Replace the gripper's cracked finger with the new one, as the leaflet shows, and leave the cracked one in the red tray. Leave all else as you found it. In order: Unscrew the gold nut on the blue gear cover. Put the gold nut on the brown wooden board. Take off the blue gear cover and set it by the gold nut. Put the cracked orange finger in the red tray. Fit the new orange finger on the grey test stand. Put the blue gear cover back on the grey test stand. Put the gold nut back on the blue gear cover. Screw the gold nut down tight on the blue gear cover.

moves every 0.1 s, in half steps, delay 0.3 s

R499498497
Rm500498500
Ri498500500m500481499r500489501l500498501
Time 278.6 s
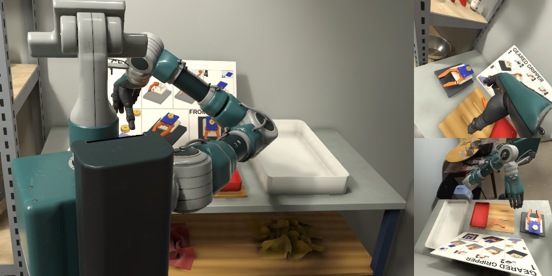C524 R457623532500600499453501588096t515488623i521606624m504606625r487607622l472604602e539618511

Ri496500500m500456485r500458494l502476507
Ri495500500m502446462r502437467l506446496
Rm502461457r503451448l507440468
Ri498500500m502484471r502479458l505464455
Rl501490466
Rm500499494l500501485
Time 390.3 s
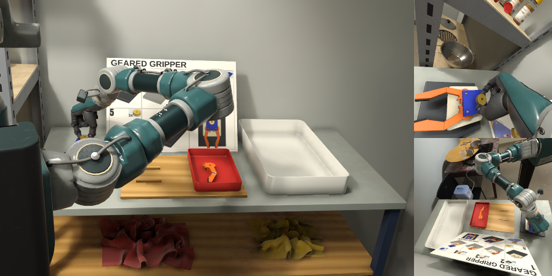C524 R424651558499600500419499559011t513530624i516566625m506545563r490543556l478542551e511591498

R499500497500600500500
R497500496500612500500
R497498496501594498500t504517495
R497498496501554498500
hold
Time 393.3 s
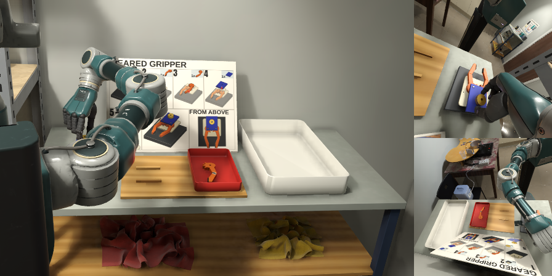C524 R424651559499600499482499402018t515524624i515570626m507543574r490540566l479540559e473602518

hold
R501500498501496498500
R499500497501500498500e488498501
hold
hold
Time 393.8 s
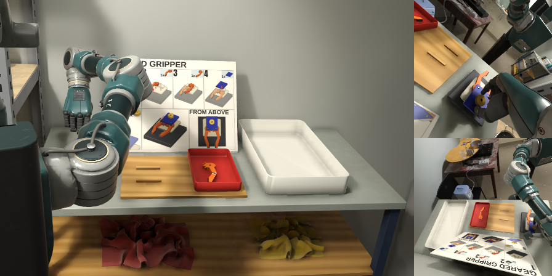C524 R424650559499600499520499402018t515524624i515570626m507543574r490540566l478539560e462593518

hold
Rt500505500i500494500
hold
Rt500505500i500495500
Rt501503499i501495499
Rt501510497i502489496m500500498r500501498l501500498
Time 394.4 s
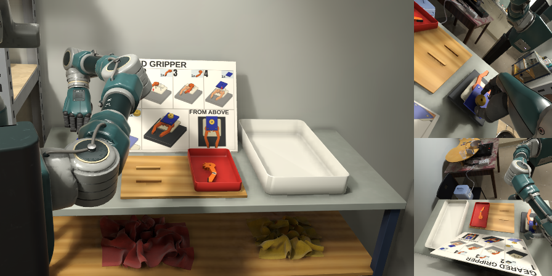C524 R424650559500600500520500402016t515525624i515569626m507543574r490540566l478539560e461592518

Rt502516495i503483494m500500497r500500497
R499500497500524500500t501517495i502483494m500500497r500500497l501501497
R499500497502566501500i502483495m500500497r500500497
R500500496502602501500m500500497r500500497l501500497
R502500496502616501500m500500497r500500497l500500498
R499500497499618502500t502516496m500500497r500500497l500500498e611518477
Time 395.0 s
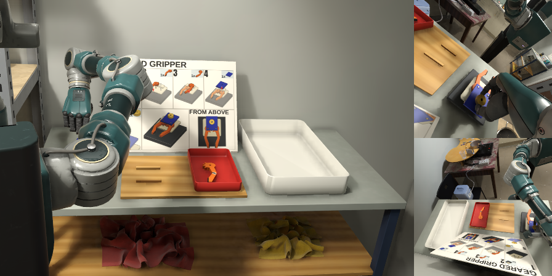C524 R424651559500600499510499401011t515528624i515565625m507543571r490540563l479540557e462592518

R499500497501618503500m500500497r500501497l500500498
R499500497501618503500
R501500498502618501500m500500497r500501498l500501498e608496448
R501500498501614503500
R499500497504610502500e580486447
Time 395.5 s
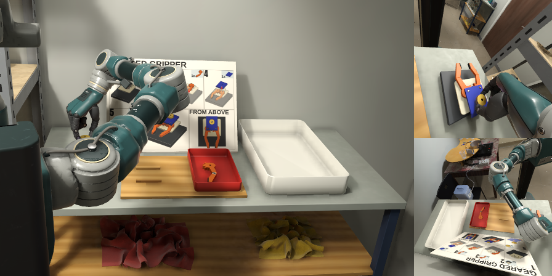C524 R424651559501600499423500436011t514528624i515565625m507543566r490541558l479540553e485595514

R499500497504602502500m500501499r499501499l500501499
R499500497504590502500
R501500498501580503500e525476473
R499500497502576501500e515478481
R500500496500576500500e510494489
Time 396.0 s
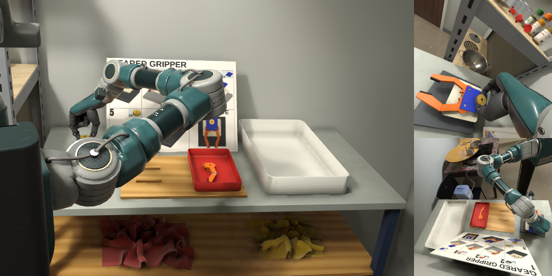C524 R424651559500600499401500517011t515528624i515565625m507544563r490541557l478541552e507592502

R500500496500576500500e504514500
R499500497500578500500e497520510
R499500497500588500500e482522522
R499500497502598501500
R499500497502574501500
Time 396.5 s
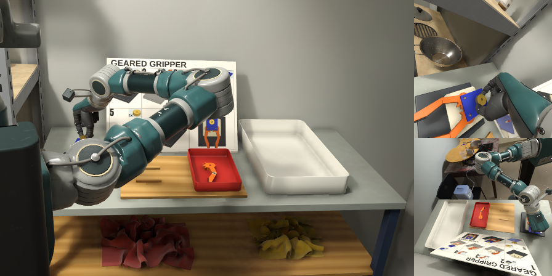C524 R424651558500600500433500574011t515529624i515566625m507544563r490542556l478542551e511590498

R499498497503536499500
hold
hold
R499500497498490499500t501513496i503485495m500501500r500501499
R499500497498476499500t500505499i501494499r500501500
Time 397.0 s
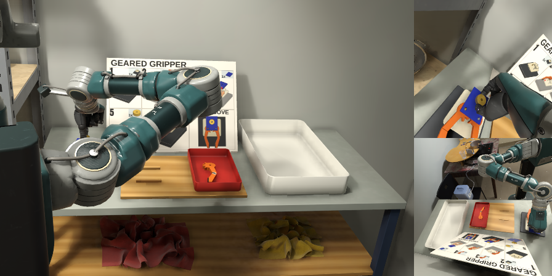C524 R424651559499600501488499599011t515529624i515565625m507544563r490542556l478542551e505591503

R500500496498448499500t500499500i500501500m500499500r500499500
R500500496500424500500m500499500r500499500
R501500498500412500500t499498500i500501500
R501498498500412500500t499497500i500501500
R499498497500414500500t500497500i500502500
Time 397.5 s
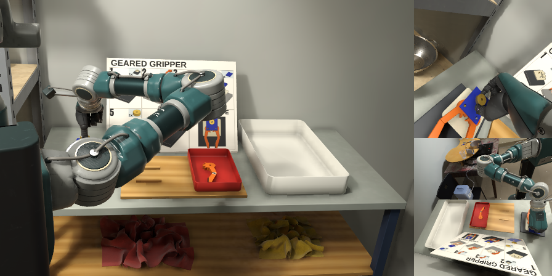C524 R424651558500600500471500596013t516528624i515567626m507545563r490542556l478542551e507593502

R497498496502414501500
R498498499502412501500e486536518
R498500499500408500500t500499500m500499505r500499502l500499504e471542530
R501500498498400499500i500499500m500498507r500499506l500499503
R499498497498394499500m500499507r500499505l501498506
